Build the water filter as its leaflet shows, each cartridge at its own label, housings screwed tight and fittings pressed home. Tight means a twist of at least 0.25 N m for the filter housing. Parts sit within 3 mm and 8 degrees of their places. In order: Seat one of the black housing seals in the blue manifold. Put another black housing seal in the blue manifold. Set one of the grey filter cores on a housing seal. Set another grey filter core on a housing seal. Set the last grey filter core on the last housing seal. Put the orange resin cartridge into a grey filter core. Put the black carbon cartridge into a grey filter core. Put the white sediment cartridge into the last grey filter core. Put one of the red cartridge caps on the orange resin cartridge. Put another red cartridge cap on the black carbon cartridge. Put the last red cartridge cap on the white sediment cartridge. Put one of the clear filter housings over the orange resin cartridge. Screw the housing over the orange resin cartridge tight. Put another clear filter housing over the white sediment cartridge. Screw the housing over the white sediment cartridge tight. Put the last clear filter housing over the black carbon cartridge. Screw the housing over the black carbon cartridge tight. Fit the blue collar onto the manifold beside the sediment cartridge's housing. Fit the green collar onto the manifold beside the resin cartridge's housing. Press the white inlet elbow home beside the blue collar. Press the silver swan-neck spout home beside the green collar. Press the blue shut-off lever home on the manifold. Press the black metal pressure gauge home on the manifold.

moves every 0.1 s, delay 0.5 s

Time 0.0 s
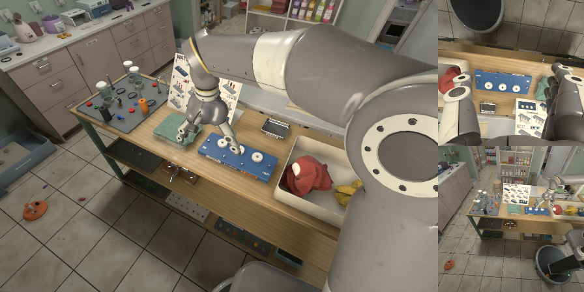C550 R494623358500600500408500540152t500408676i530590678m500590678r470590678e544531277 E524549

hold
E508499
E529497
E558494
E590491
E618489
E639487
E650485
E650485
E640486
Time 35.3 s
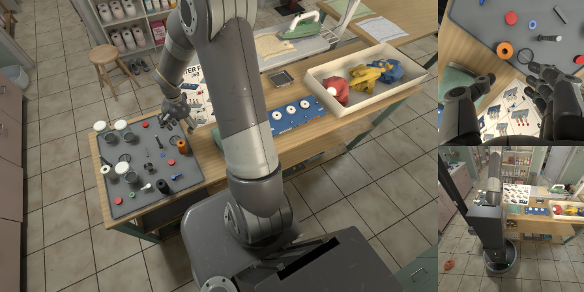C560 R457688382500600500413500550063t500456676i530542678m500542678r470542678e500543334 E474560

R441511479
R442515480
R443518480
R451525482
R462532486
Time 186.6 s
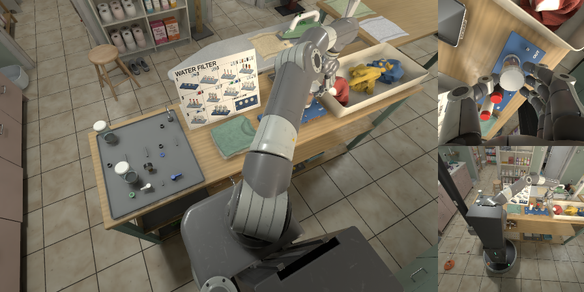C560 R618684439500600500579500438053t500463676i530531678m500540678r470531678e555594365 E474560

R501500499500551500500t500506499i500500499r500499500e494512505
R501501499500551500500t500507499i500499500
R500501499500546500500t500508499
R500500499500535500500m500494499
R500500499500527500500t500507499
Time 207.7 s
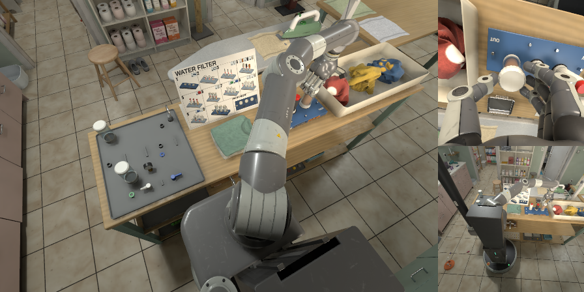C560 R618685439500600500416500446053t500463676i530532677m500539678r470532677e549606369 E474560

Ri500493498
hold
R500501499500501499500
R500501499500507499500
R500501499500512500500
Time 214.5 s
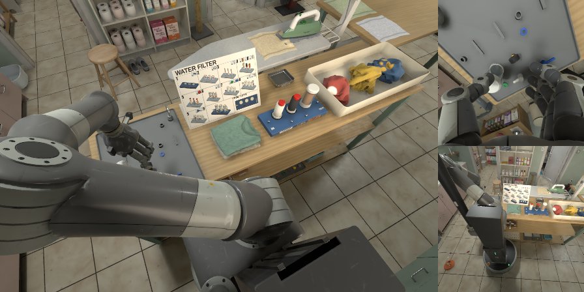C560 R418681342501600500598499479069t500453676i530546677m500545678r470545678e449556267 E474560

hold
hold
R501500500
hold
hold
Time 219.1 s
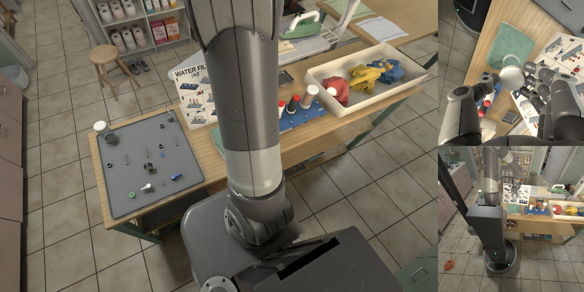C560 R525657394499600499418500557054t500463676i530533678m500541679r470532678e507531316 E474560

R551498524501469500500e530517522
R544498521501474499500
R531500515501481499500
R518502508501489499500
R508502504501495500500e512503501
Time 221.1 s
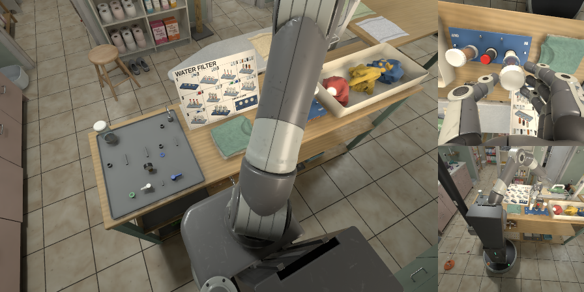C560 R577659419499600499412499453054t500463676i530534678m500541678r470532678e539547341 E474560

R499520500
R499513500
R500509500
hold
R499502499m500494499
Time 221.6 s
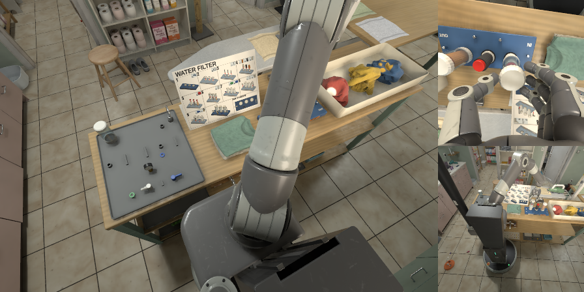C560 R578675419499600499412498453054t500463676i530534678m500541678r470532678e544553346 E474560

Rt500505499i500499500r500499500
hold
R499502499500502500500t500506499
R499501499500514500500
R499501498500529499500t500505499
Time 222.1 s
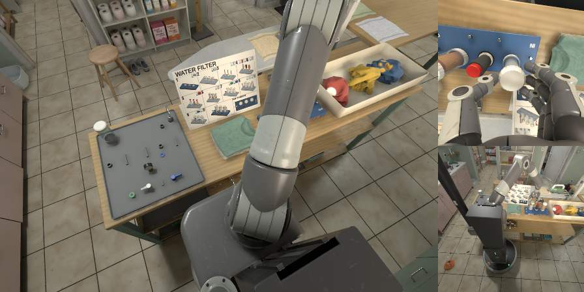C560 R578684420499600500412499453054t500463676i530534678m500540678r470532678e545556348 E474560

R499501498499542499500
R499501498499552500500
R499501498500557500500e477505508
R498501498500557500500m500495500
R498501499499557500500
R499501499499557500500
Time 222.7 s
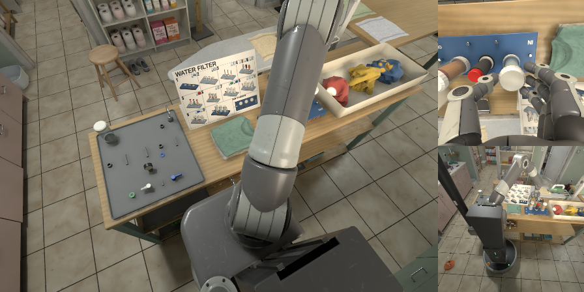C560 R578684420499600500404499473053t500463676i530533678m500540678r470531678e542555348 E474560

R498501499500556500500
R498501499500556500500e476510509
R498501499500557500500
R498501500499557500500t500504499
R499501500499556500500
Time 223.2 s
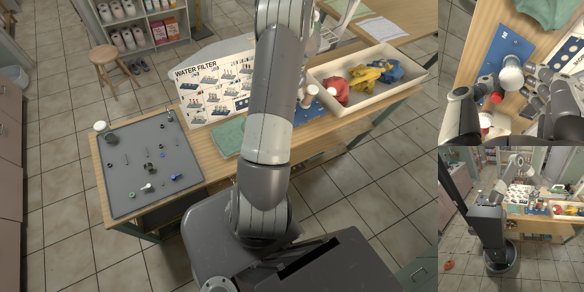C560 R578683419499600500421499562054t500463676i530533678m500540678r470531678e532558352 E474560

R499501500500556500500
R499501500500556500500i500501500e476519509
R499501500500557500500
R500501501499557500500
R500501500500556500500
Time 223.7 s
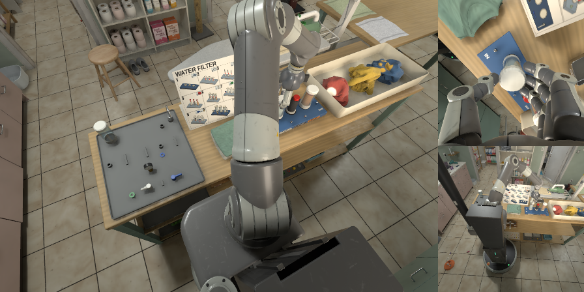C560 R577684419499600500528500596054t500463676i530533678m500541678r470531678e520563357 E474560

R500501500500556500500
R500501500500557500500i500499500m500493499e483526508
R501501500500557500500t500505499
R501501500500556500500
R500501499500555501500e487528506
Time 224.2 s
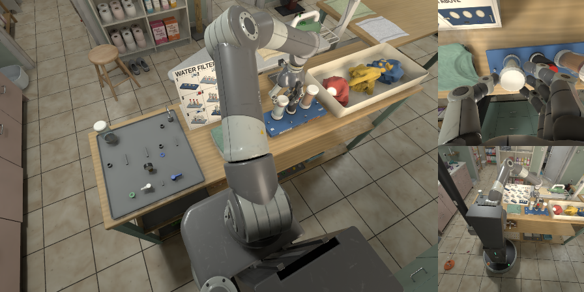C560 R577684419500600500598500520054t500464676i530533678m500541678r470531678e508573361 E474560

R501501499500554501500
R501501499500554500500
R500501499500554500500
R500501499500554500500
R501501498500554500500t500506499e495529504
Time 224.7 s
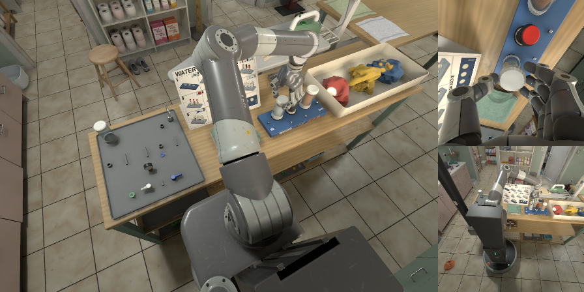C560 R577684420501600500564500423054t500463676i530533678m500540678r470531678e499586365 E474560

R500501498500554500500
R500501498500554500500
R500501498500547501500t500503500m500497500
R500501498500536501500t500500499m500501500
R500501498500522500500t500498500i500502500m500502500r500502500e500515501
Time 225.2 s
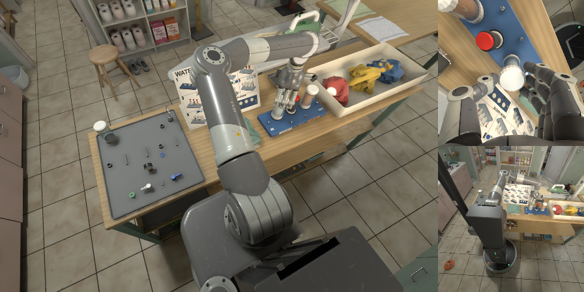C560 R577684420501600500466500406054t500463676i530533678m500540678r470531678e494600367 E474560

R499501499500509500500t500497500i500504500m500503500r500504500
Rt500496500i500505500m500504500r500505500
Rt500494500i500508500m500505500r500510500
Rt500494500i500507500m500502500
R500500500500498500500t500497500m500499500
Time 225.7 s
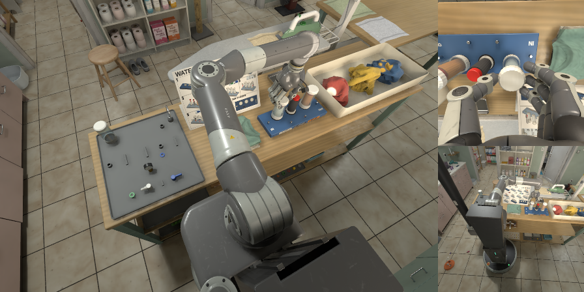C560 R578684419500600500405500469055t500462676i530533678m500540678r470531678e493613368 E474560

R500500500500487500500
R500500500500472500500
R500500500500459500500
R500500501500450500500
R499499501500446500500
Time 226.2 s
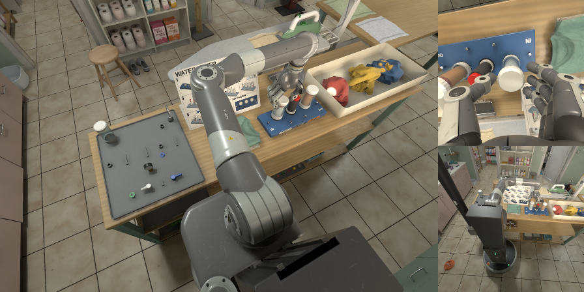C560 R577685419500600500403500477066t500456676i530540678m500545678r470540678e493615368 E474560

R499499500500445500500e504475497
R499499500500445500500
R499500500500446499500
R499499500500446499500
R499499499500446500500e509477496
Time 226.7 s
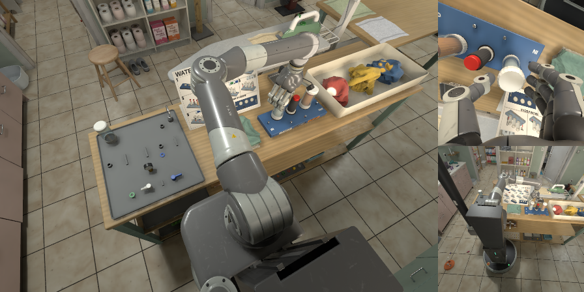C560 R578685420500600500433500426065t500455676i530543678m500543678r470543678e494606368 E474560

R499499499500446500500
R499500499500446500500
R500500499500445500500
R500500499500445500500
R500499499500445500500e515479494
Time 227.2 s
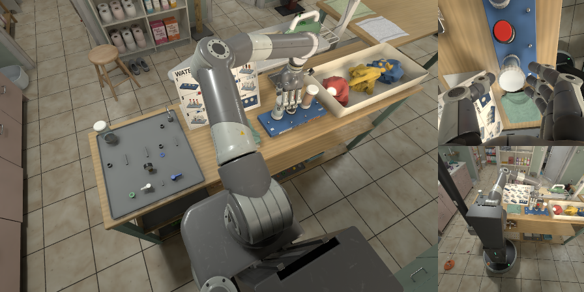C560 R577685420500600500532500405065t500455676i530543678m500543678r470543678e497591366 E474560

R500499499500444500500
R500500499500443500500
R501500499500443500500
R501499499500443500500
R500499499500443500500e519486492
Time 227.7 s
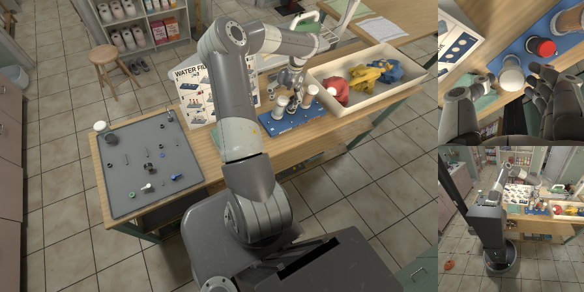C560 R577685419500600500598500481065t500455676i530543678m500543678r470543678e505577363 E474560

R500499499500443500500
R500500500500443500500
R502500500500443500500
R502500500500443500500
R501500501500443500500e519492494
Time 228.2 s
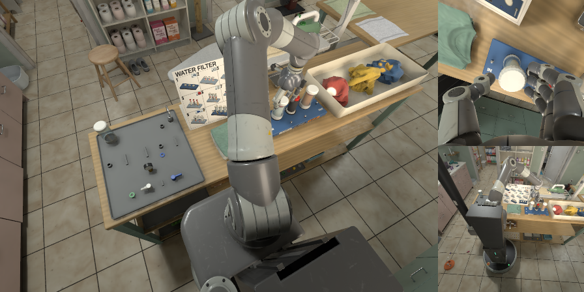C560 R577685419500600500570500572065t500455676i530543678m500543678r470543678e516566359 E474560

R500499501500443500500
R500500500500443500500
R501500501500443500500
R501499501500443500500
R500500501500443500500
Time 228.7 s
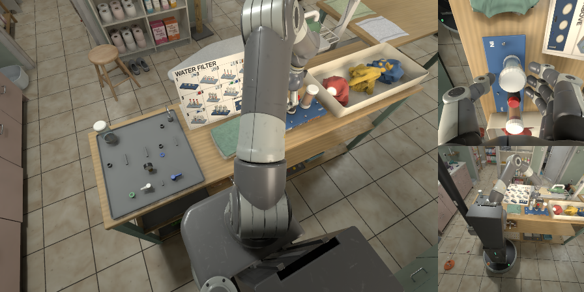C560 R577684419499600500457500590065t500455676i530543678m500543678r470543678e528559354 E474560

R499500501500448500500t500505500i500495500m500495500r500495500e515498494
R499500500500459500500
R499500500500472500500t500505500m500495500r500495500e516499493
R500500500500488500500t500505500i500496500m500494500r500495500
Rt500501500i500500501m500499499r500499500
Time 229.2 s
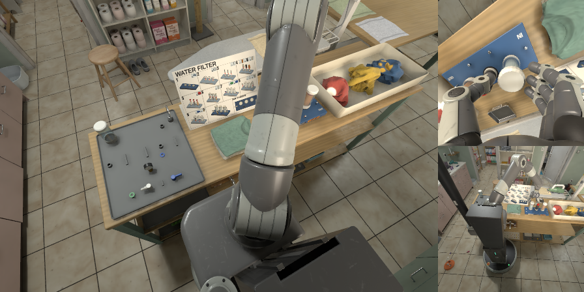C560 R577685419500600500401500512065t500455676i530543678m500543678r470543678e540556350 E474560

R500500500500500500500t500504499i500499500m500497499r500498500
Rt500510498i500496499m500494498r500497499
Rt500514496i500493498m500491498r500494498
R500499500500506501500t500513497i500494499r500495499
R499499499500520500500t500513497i500495499m500488498r500495499
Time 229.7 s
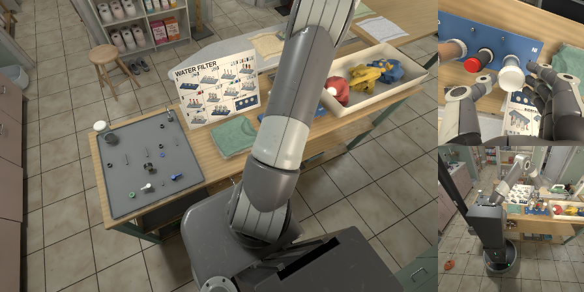C560 R577684419501600500421500439056t500459676i530538678m500539679r470537678e547555347 E474560

R499499499500534500500i500497500
R499499498500547500500t500511498r500498500
R499499498500555500500t500510499i500500501m500489499
R499499498500558500500t500508499m500490499r500501501
R498500498500558500500t500506499i500502501m500491499r500502501e477503508
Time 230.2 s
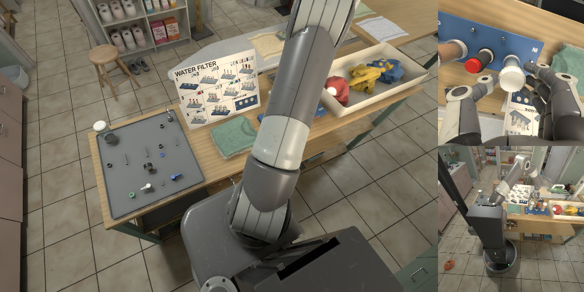C560 R578684419500600499419500442053t500463675i530532677m500539678r470532677e547556347 E474560

R498500499500558500500t500504499i500502500m500492499r500502501
R498500499500558499500t500503499i500503500r500502500
R498500499500558500500t500502499m500493499r500502500
R499500499500557500500r500502500
R499500499499557500500t500504499m500491499r500501500e476511509
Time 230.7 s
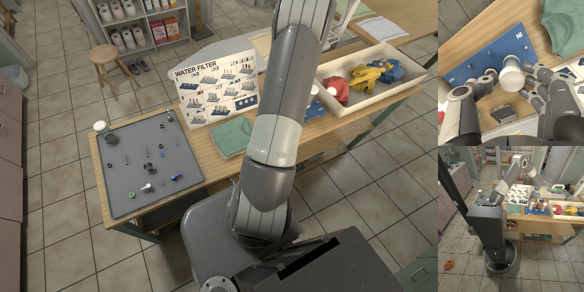C560 R578684419499600500404500526053t500464676i530530677m500540679r470529677e540556350 E474560

R499500499499558500500t500506499i500499500m500490499r500499500
R499500500500558500500t500508499i500498500m500489498r500498500
R499500500500557500500
R499500500500557500500e476517509
R499500500500558500500t500505499m500491499
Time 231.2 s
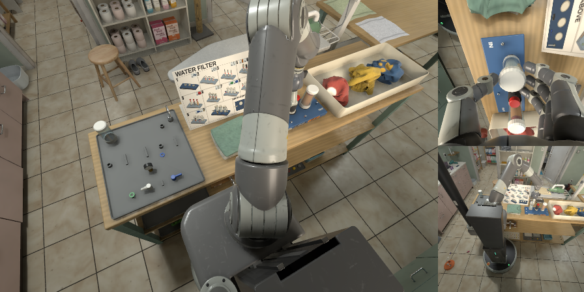C560 R577685419499600500470499596054t500462676i530533677m500540679r470532677e528559354 E474560

R500500500500557500500t500504499i500501500r500501500
R500500500499557500500t500503499m500492499
R500501500499557500500t500502499i500502500r500502500
R500501500500557500500e480525508
R500500499500556500500t500504499m500490498
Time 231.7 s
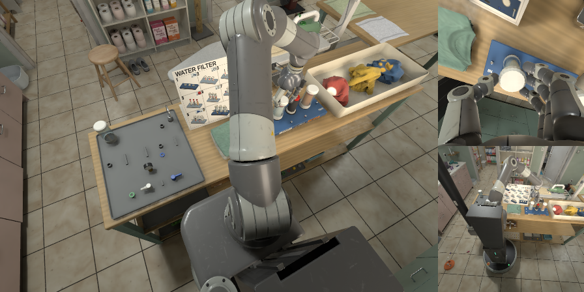C560 R577685419499600501580500561053t500464676i530531677m500540679r470531677e515567359 E474560

R500501499500555500500t500507499i500499500m500490498r500499500
R500501499500555500500t500509499i500498500m500490498r500498500
R500500499500555500500
R500501500500554500500i500498500e489528506
R501501499500554500500t500507499i500499500m500492499
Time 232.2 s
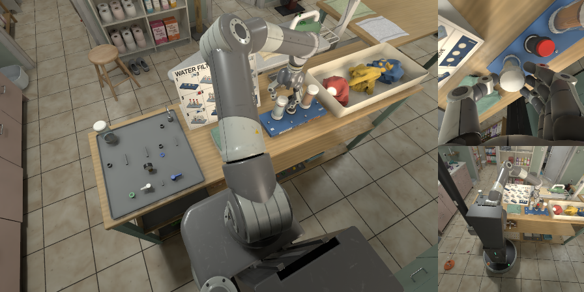C560 R577685420500600500590500456054t500462676i530533677m500540679r470532677e504578363 E474560

R500501499500555500500t500506499i500501500r500501500
R500501498500555501500t500504499i500502500m500493499
R500501498500554501500r500502500e496529504
R500501498499554500500t500503499m500494499
R500501499499546500500t500502500i500499500m500498500r500500501
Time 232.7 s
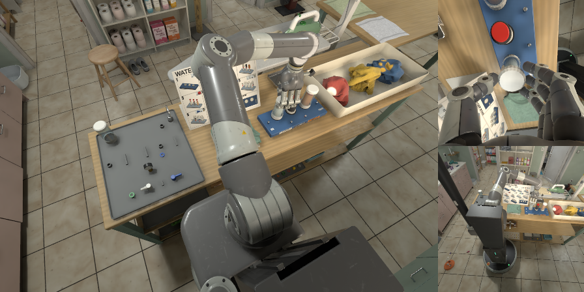C560 R577685420501600500505500400053t500463676i530531677m500539679r470531677e497592366 E474560

R500501499500534500500t500501500i500499500m500501500r500499500
R501501499500519500500t500499500i500501500m500503500r500501500
R500501499500507500500t500498500i500503500m500504500r500503500
Rt500496500i500505500m500505500r500505500
Rt500493500i500509500m500505500r500509500
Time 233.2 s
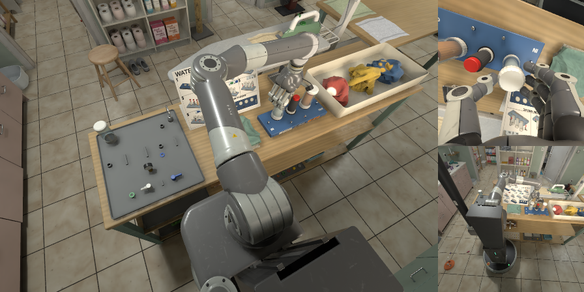C560 R577685419500600500416500446054t500461676i530533677m500538679r470532677e493608368 E474560

Rm500501499r500508500
R501499500500496501500t500497499i500506500r500506500
R500500500500483501500
R500500500500469500500t500501500
R499500501500457500500
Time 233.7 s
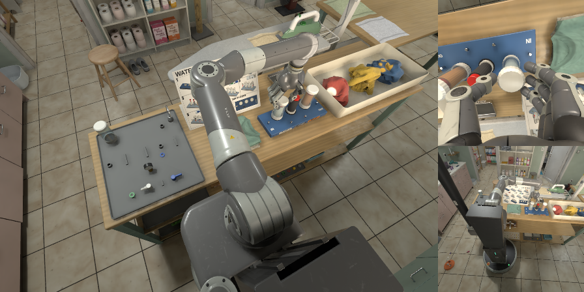C560 R577685419500600500403500477060t500459676i530535678m500542679r470534678e493612368 E474560

R499499501500449500500e503479498
R500499500500446500500
R500500500500446499500
R499500500500446500500
R499499500500446500500
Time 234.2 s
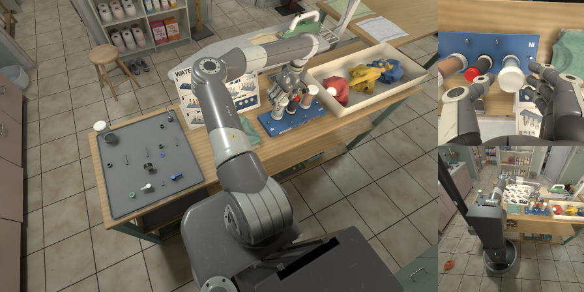C560 R577685419500600500412500453066t500454675i530542678m500543678r470542678e494608368 E474560

R499499500501445500500e508476495
R499499499500445500500
R499500499500446500500
R499499500500446500500
R500499499500445500500
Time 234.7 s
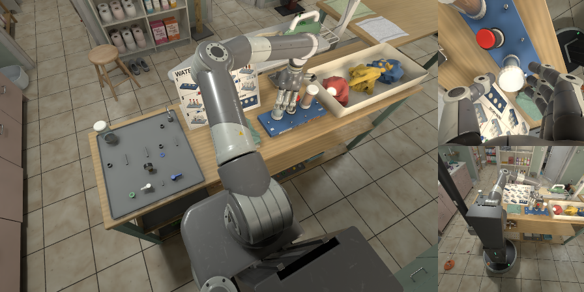C560 R577686419500600499494499400065t500455676i530543678m500543678r470542678e497594367 E474560

R500499499500443500500e515478493
R500500499500443500500
R499500499500443500500
R500499499500443500500
R501499499500443500500
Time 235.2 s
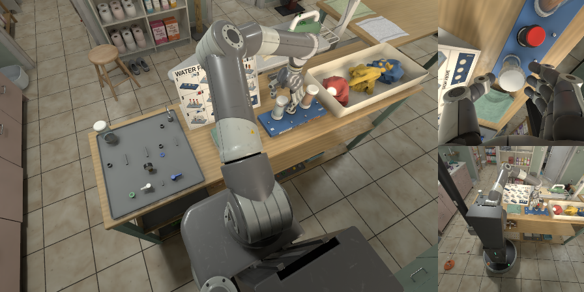C560 R577685419500600500584500446065t500455676i530543677m500543678r470542678e503580364 E474560

R501500499500444500500e520486493
R501500499500443500500
R501500499500443500500
R501499500500443500500
R501499500500443500500
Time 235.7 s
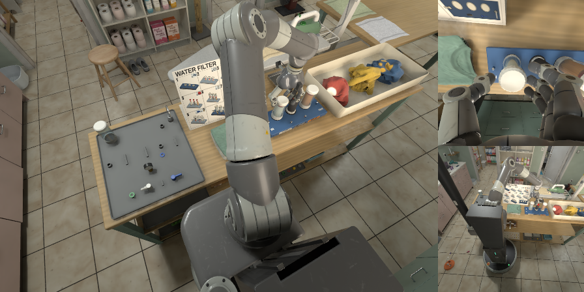C560 R577685419500600500591500541065t500455676i530543677m500543678r470542678e514568359 E474560

R501500501500443500500
R501500501500443500500e519495494
R501500500499443500500
R500499501500443500500
R500499501500443500500
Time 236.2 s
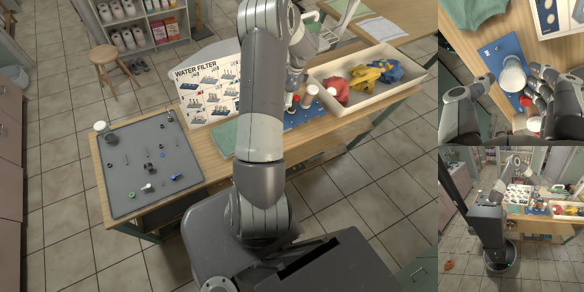C560 R577685419500600500493500600065t500455676i530543677m500543678r470542678e526560355 E474560

R501500500500443500500
R500500501500443500500t500501500m500499500r500499500
R500500501500451500500t500505500i500496500m500495500r500495500e514499495
R500500501500463500500
R499500500500477500500t500505500i500496500m500495500
